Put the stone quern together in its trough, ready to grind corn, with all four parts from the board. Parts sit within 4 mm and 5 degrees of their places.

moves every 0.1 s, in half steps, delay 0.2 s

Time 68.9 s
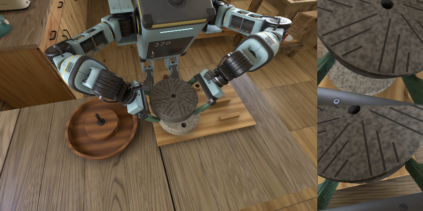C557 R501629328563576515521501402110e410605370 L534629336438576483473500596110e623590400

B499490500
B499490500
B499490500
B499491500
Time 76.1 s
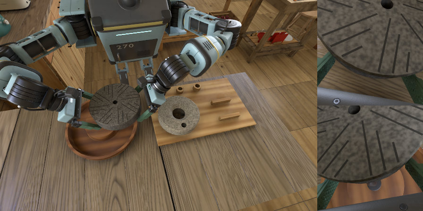C557 R450629321563576514521501402110e359605363 L483630328438576483473500596110e572590393

B500494499
B499492499
B499491500
B499491500
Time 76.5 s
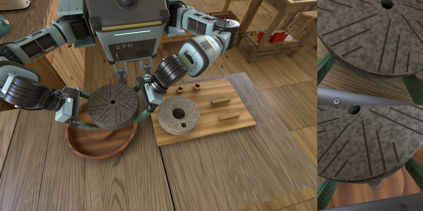C557 R447629321563576514521501402110e356605363 L480630328438576483474500596110e570590392

B499490500
B499490500
B499490500
B499490500
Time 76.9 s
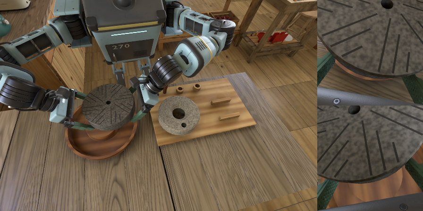C557 R443629320563576514521501402110e352605362 L475630327438576483474500596110e566590391

B499490500
B499491500
B499492500
B499494500
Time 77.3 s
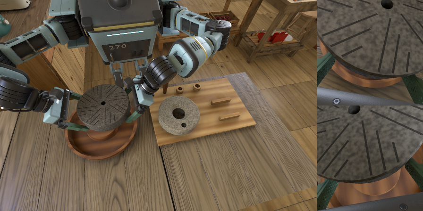C557 R439629319563576514521501402110e348605362 L472629327438576483474500596110e561590391

B499495500
B499496500
hold
B500499500
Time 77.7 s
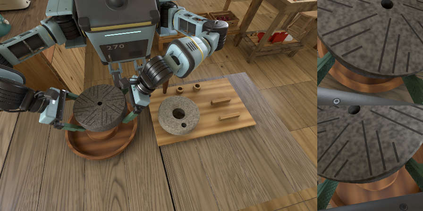C557 R437629319563576514521501402110e346605361 L469629326438576483474500596110e559590391

B500497500
B500494500
B499490500
B498487500
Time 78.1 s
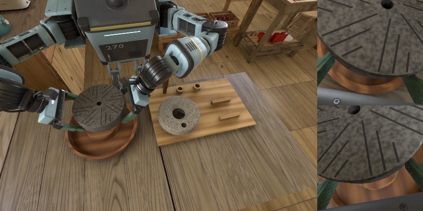C557 R436629319563576514521501402110e344605361 L469629326437576483474500596110e558590390

B498485500
B498485499
B498485499
B499487500
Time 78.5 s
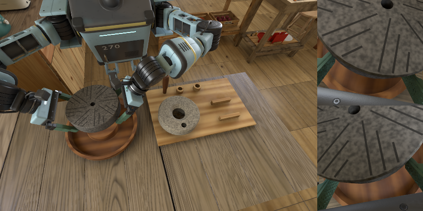C557 R429629318563576514520501402110e338605360 L462629325438576483474500596110e552590389

B499489500
B499493500
B500497500
hold
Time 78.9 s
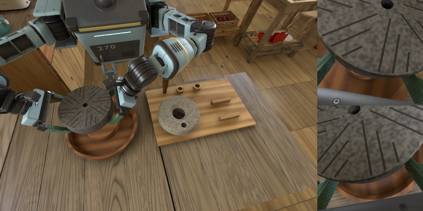C557 R424629317563576514520501402110e333605360 L457630325438576483474500597110e547590389

hold
hold
hold
hold
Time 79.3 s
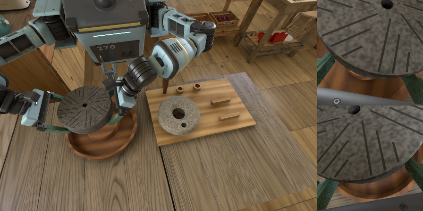C557 R424629317563576514520501402110e334605360 L457630324438576483474500596110e547590389

hold
R523484508 L482484504
R525484509 L485484503
R526484510 L486484504
R529486509 L488486505
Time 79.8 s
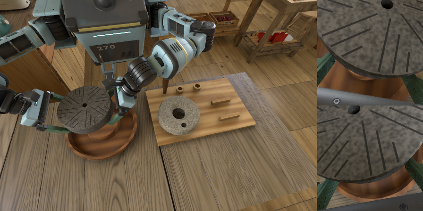C557 R424629317563576514520501402110e334605360 L457630325438576483474500596110e547590389

R529488509 L490486506
R529488509 L488488505
R527488508 L486488504
R527490508 L486490504
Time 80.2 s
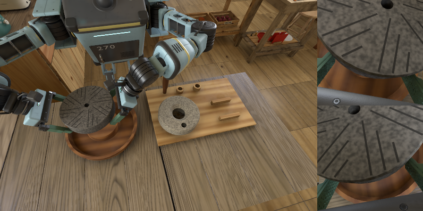C557 R426630318563576514521501402110e334606359 L459630325438576483474500596110e549591389

R527490508 L486490504
R525492509 L486492504
R525492509 L484492505
R523492508 L484494505
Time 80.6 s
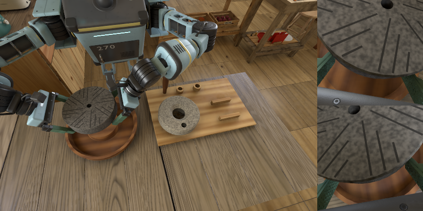C557 R428632318563576514521501402110e335606358 L461632325438576483474500596110e550592390

R523492508 L482492504
L482490504
R521488507 L480488503
hold
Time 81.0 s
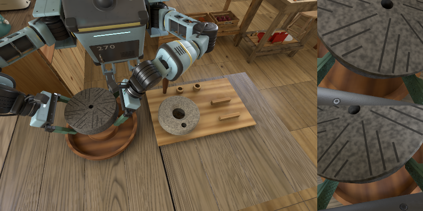C557 R428633318563576514521501402110e335607358 L461634325438576483474500596110e550593390

hold
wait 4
R520484509 L480484503
R520488509 L480488503
R520492509 L480492503
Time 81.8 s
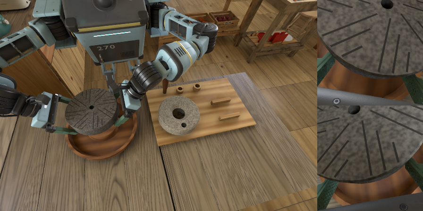C557 R429634318563576514520501402110e335607358 L462634325438576483474500596110e550593390

R519496506 L478494502
R519498506 L478498502
R521500507 L480500503
R520500509497502494500 L480500503497502505500
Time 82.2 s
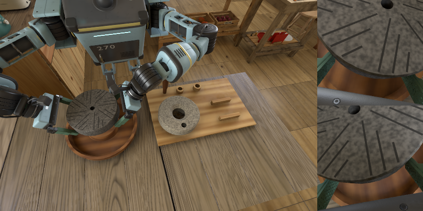C557 R429636318563576514521501402110e335608358 L462637325438576483474500596110e550594390

R521498507497504494500 L480498503497504505500
R519496506498506492500 L477496504499506506500
R519496506498506492500 L477496504499508506500
R519496506498508492500 L477496504499508506500
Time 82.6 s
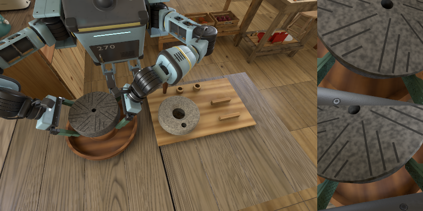C557 R429640318563576513519501402110e334610359 L462640325437576484475500597110e550597390

R519494506497508494500 L477496504499508506500
R519494506497508494500 L477494505499510506500
R520494504497508494500 L477494505499510506500
R519494506498508492500 L477496505499510506500
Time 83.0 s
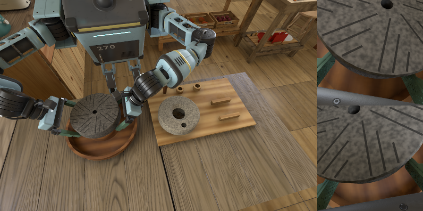C557 R429643319563577511515501401110e333611360 L462642324437576487479500598110e550599389

R519492506498510492500 L477496505499510506500
R519490506497510494500 L477494504497510505500
R519490506497510494500 L477492504497510505500
R519490506498510492500 L477492504499510506500
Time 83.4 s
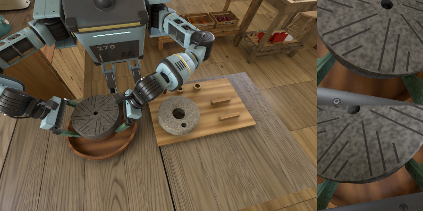C557 R429645320564577508510501401110e332611361 L462645324436576489484500599110e549601388

R519490506498508492500 L476492503499510506500
R518488505497508494500 L476490503
R519486508 L477488504500508504500
R519482506498504492500 L477486504
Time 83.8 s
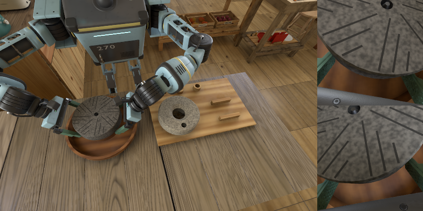C557 R429647321564577505506501400110e330612362 L462646323436576492488500599110e547603387

R519482506496502491500 L477486504499504506500
hold
L477484505
R520480504497500494500
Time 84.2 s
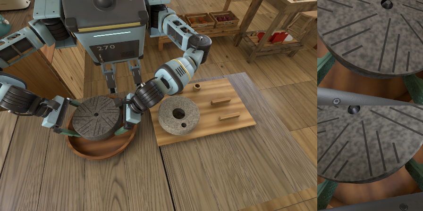C557 R429647321564576503503501400110e330612363 L462647322435576494491500600110e546604386

hold
hold
R520484504 L477486505
R520486504 L476488507
R520488504 L476490507
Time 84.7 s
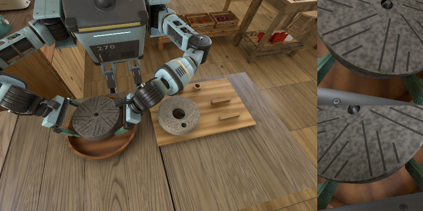C557 R429647321564577503503501400110e330612363 L462647322435576494491500600110e546604386

R520490504 L478492506
R522494505 L478496506
R520498504 L477500505
R520498504 L477500505
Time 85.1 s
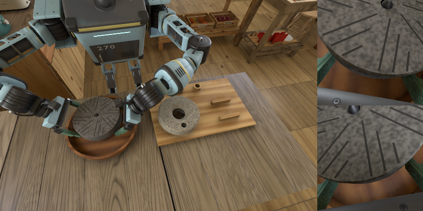C557 R428649321564577503503501400110e330612363 L462648322435576494491500600110e546605386

R520498504 L477500505
R520498504 L477500505
R520496504 L478500506
R520496504 L478498506
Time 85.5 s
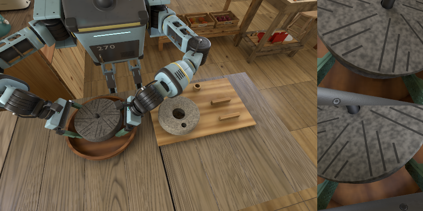C557 R429652321564577503503501400110e329614363 L462652322435576494491500600110e546607386

R520500504 L479498505
R520502504 L479500505
L478502506
R519500503
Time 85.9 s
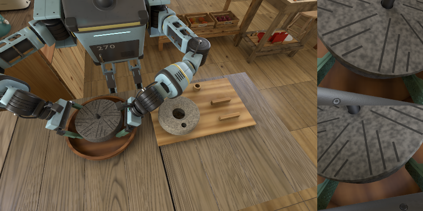C557 R429653321565576502503500400110e329614363 L462653322435575493491501600110e546608386

hold
R516498504 L481500506
hold
hold
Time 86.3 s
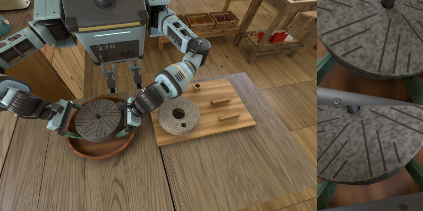C557 R429653321566575502503500400110e329615363 L462653322434575493490500600110e546608386

hold
R510496503 L487498507
R503496504 L492498507
R494496503 L503498506
R482494504 L516496509
R474486502 L526486507
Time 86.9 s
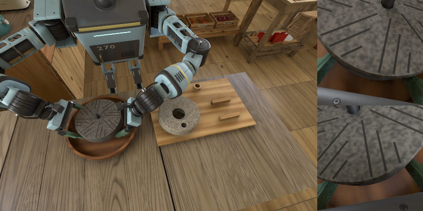C557 R429653321566575502503500400110e329615364 L462653322434575493490500600110e547609387

R475478500 L525476504
R482468499 L518468501
R490462501 L510464499
R495460502 L504460500
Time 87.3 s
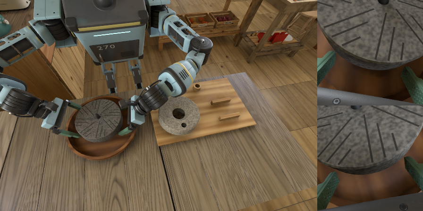C557 R424650321566575502503500400110e326613366 L466650324433574494491500600110e550607389

R497460501 L502460501
R500460500 L502460501
R500460500 L501460498
R500464500e501482498 L500464500
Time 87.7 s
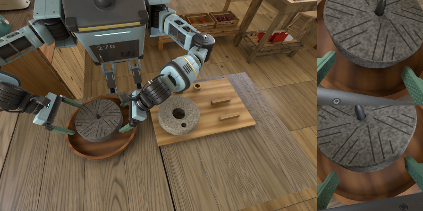C557 R423641322567575502503500400110e326611366 L467642324433574494491500600110e550603389

R500472500 L497470501
R502480501 L498478499
R503486499 L501486498
hold
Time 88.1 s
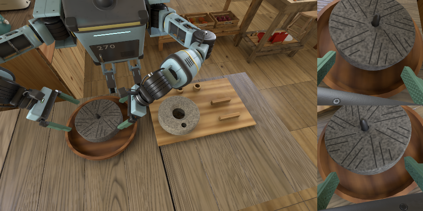C557 R423634322566575502503500400110e326608366 L467634324433574494491500600110e550600389

hold
hold
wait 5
R506492501 L506496501
R511486501 L513490500
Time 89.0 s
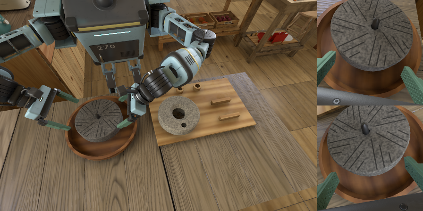C557 R424633322566575502503500400110e326608365 L467633324433574494491500600110e550599389

R520476502 L526482503e513486509
R528472504 L537476504
R545474506 L550476504
R560482507e535484473 L561478506
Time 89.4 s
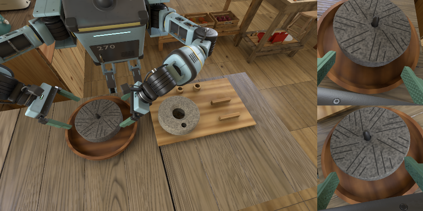C557 R429628322567575502503500400110e329607363 L474629324433574494491500600110e553597391

R573494508 L571488507
R578498508 L575496509500502500500
R580502507 L578504508501504498500
R581498506 L577502505
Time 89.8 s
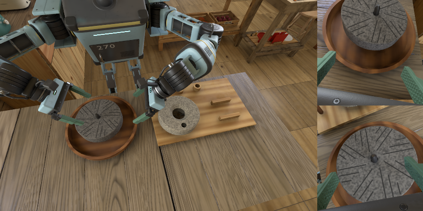C557 R444627324566575502503500400110e339604356 L489627326433574494492500600110e560597397

R579498505499502502500 L576502507501502498500
R579500505e563484473 L578504508
R579502506 L579502506500502500500
R578502508 L579502506500504500500
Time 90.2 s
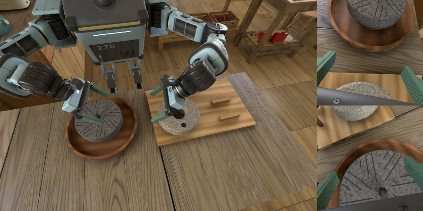C557 R459626325566575502503500400110e353602349 L503627327434575495493500600110e565599402

R579500509 L577504505
R578500508 L577506505501502498500
R578502508500500500500 L578506508e513496514
R578504508e571488491 L579506509499502497500
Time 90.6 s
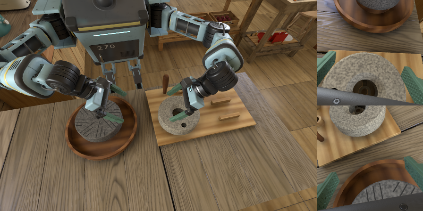C557 R476627327566575502503500400110e367601345 L520628329434575497496500600110e569600406

R577512510 L578510508
R572518510 L575516509500502500500
R563538509 L568530510
R555542507 L558534507
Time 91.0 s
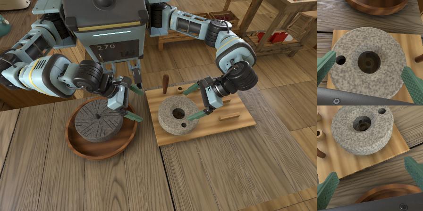C557 R494630329565576502503500400110e382600344 L539631331434575498497500600110e571600409

R544542508 L545536506
R534536505 L536532506
R524524502 L525522504
R517514502 L517516502
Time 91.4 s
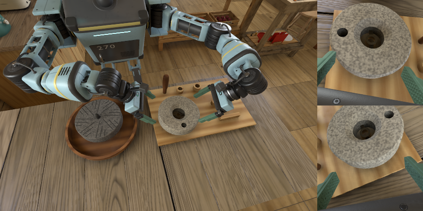C557 R503638330565576502503500400110e391605344 L547638332434575498497500600110e572603410

R508508502 L508508502
hold
L500500500
hold
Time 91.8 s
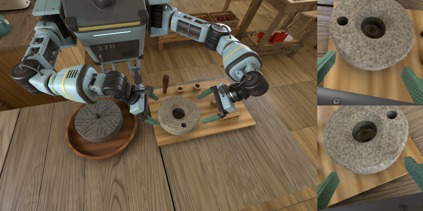C557 R505640331566575501503500400110e393606344 L550640333434575498497500600110e572604410

Re500488500
Re500470500
Re499456502
Re498452504
Re505450507
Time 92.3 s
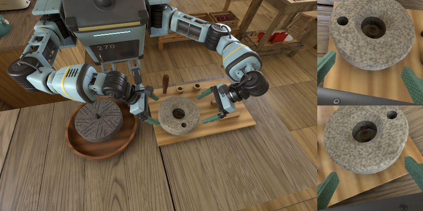C557 R505640331565576501503500400110e393600344 L550640333434576498497500600110e572605410

Re505452507 Le500504500
Re508444511 Le500498500
hold
hold
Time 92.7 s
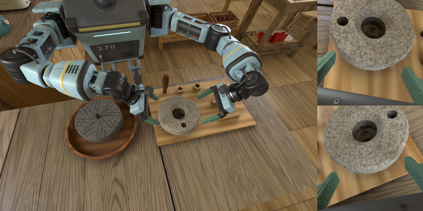C557 R505640331566576501503499400110e394590346 L550640333435576498497500600110e572605410

hold
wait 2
R501500498499500502500 L499502502
R502502496499498502500 L501504503501498498500
R503506495501496503500 L501506503499496497500
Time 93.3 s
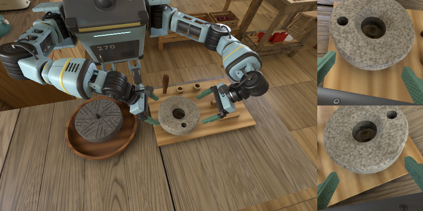C557 R505640331565576501503499400110e394589346 L549640333434576498497500600110e573605410

R503510495500494504500 L502508505500494496500
R506512494500492504500 L500512504500494496500
R506514494500492504500 L500516504500492496500
R506518494500492504500 L498520504500492496500
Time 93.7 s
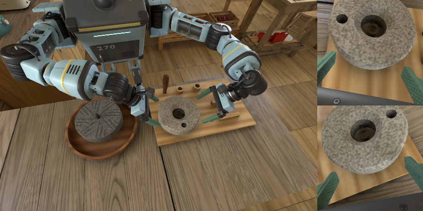C557 R506641330563577503506499400110e397592346 L550641334437577496494500600110e574605413

R504520497499492506500 L500520504501492494500
R504524497500494504500 L501524503500494496500
R501524498 L499526502499496497500
R501528498 L500530500
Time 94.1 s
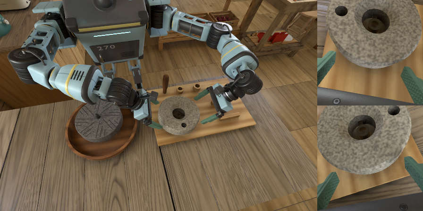C557 R507645329560580507512499401110e400595346 L550645334440580492488500599110e576606416

R503528499499500502500 L498528499
R505530498 L495530497
R509528500e512510502 L492530498
R511522501 L489524499
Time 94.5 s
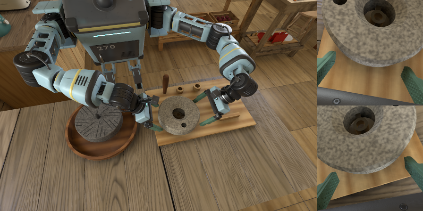C557 R507651328559580507513500401110e401599346 L549652334441580492487501599110e577609416

R512514502 L487516500
R511512501 L489510499
R508506502 L494504499
R504504500
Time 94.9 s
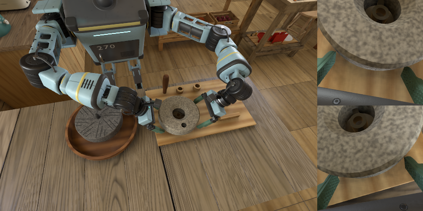C557 R509656329559580507513500401110e404600346 L547656334441580492487501599110e576610416

hold
hold
hold
R502498501 L496500498
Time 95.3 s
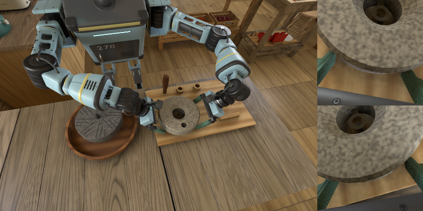C557 R510656329559580507513499401110e405601347 L546657334441580492487501599110e576610416

R504498502 L494498499
R508498502 L491498500
R511496504 L491496500
R514494503 L489494499
R518490505 L486490497
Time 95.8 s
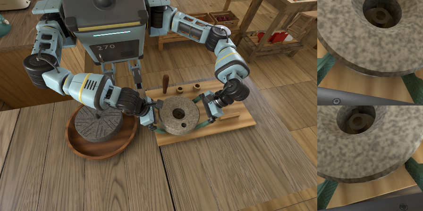C557 R510656329558581507513499401110e405601347 L545657334441580491486501599110e576610416

R519486506 L483486498
R519482506 L481482497
R517478507 L479476497
R517472507 L479472497
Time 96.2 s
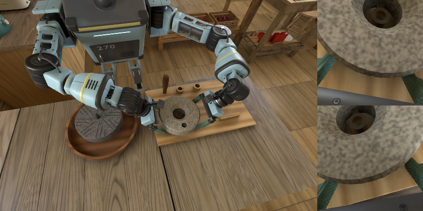C557 R511656328557582508513500401110e406600347 L546656334442581492486500599110e576610416

R517470507 L478472499
R519472508 L479476500
R519474508 L478478499
L478480499
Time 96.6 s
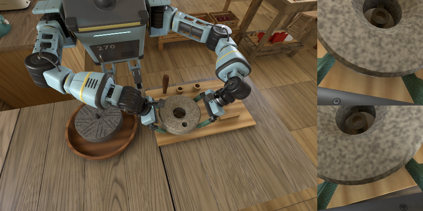C557 R511654328556582508514500401110e407599347 L546654334443582492486500599110e576609416

R517478507 L476482498
hold
hold
hold
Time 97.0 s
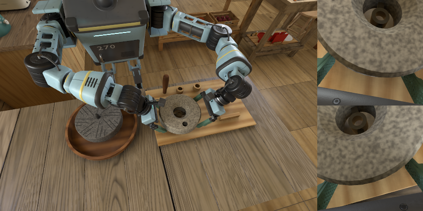C557 R511653328556582508514500401110e407599347 L546653334443582492486500599110e576608416

hold
R517480507 L476482498
R519478508 L476480498
R519472508 L476476498
R519468508 L476472498
R519462508 L476466498
